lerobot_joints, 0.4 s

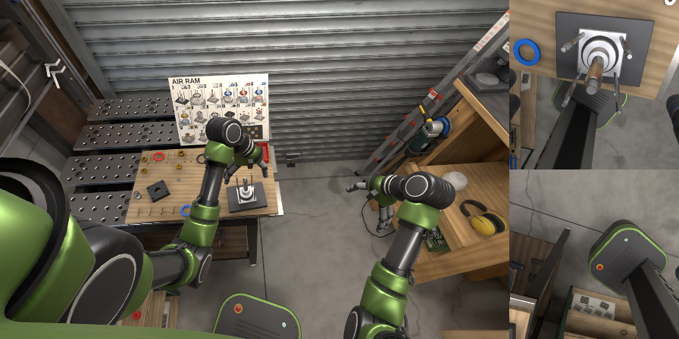R joints 8 5 120 31 -97 139, 500 -225 181, 0 0 -100, -71 -70 0, 126, tips 0 -75 146, 12 74 147, -12 74 147. L joints -1 9 117 32 -106 132, 501 172 184, -4 8 -100, 45 -89 -9, 120, tips 0 69 147, 12 -69 149, -12 -68 148. Torso joints 816. Base. Camera 102 20 859, 53 16 -83, 29 -96 0
{"right_j1.pos": 8.2, "right_j2.pos": 5.0, "right_j3.pos": 120.4, "right_j4.pos": 31.2, "right_j5.pos": -97.4, "right_j6.pos": 138.9, "right_grip.pos": 100, "right_thumb_x.pos": 0.0, "right_thumb_y.pos": -74.9, "right_thumb_z.pos": 145.6, "right_index_x.pos": 11.5, "right_index_y.pos": 73.7, "right_index_z.pos": 146.7, "right_middle_x.pos": -11.5, "right_middle_y.pos": 73.7, "right_middle_z.pos": 146.7, "left_j1.pos": -0.5, "left_j2.pos": 9.1, "left_j3.pos": 116.9, "left_j4.pos": 31.8, "left_j5.pos": -105.6, "left_j6.pos": 131.7, "left_grip.pos": 95, "left_thumb_x.pos": 0.0, "left_thumb_y.pos": 68.8, "left_thumb_z.pos": 147.4, "left_index_x.pos": 11.5, "left_index_y.pos": -68.7, "left_index_z.pos": 148.6, "left_middle_x.pos": -11.5, "left_middle_y.pos": -68.1, "left_middle_z.pos": 148.4, "t1.pos": 815.8, "forward.pos": 0.0, "left.pos": 0.0, "turn_left.pos": 0.0}

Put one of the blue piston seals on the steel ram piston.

{"right_j1.pos": 8.2, "right_j2.pos": 5.0, "right_j3.pos": 120.4, "right_j4.pos": 31.2, "right_j5.pos": -97.4, "right_j6.pos": 139.0, "right_grip.pos": 100, "right_thumb_x.pos": 0.0, "right_thumb_y.pos": -74.8, "right_thumb_z.pos": 145.6, "right_index_x.pos": 11.5, "right_index_y.pos": 73.6, "right_index_z.pos": 146.8, "right_middle_x.pos": -11.5, "right_middle_y.pos": 73.6, "right_middle_z.pos": 146.8, "left_j1.pos": 0.2, "left_j2.pos": 9.0, "left_j3.pos": 118.2, "left_j4.pos": 31.9, "left_j5.pos": -106.6, "left_j6.pos": 132.6, "left_grip.pos": 95, "left_thumb_x.pos": 0.0, "left_thumb_y.pos": 66.3, "left_thumb_z.pos": 145.8, "left_index_x.pos": 11.5, "left_index_y.pos": -65.7, "left_index_z.pos": 147.2, "left_middle_x.pos": -11.5, "left_middle_y.pos": -65.4, "left_middle_z.pos": 146.7, "t1.pos": 815.8, "forward.pos": -0.1, "left.pos": 0.0, "turn_left.pos": 0.0}
